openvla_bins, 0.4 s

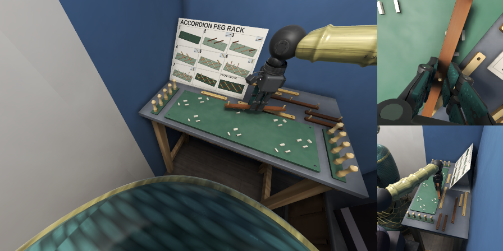R 281 -87 567, 1 64 77, 11 -77 63, 19. Base. Camera 436, 0 -64 -77

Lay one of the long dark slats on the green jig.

54 134 126 129 96 89 0 128 128 128
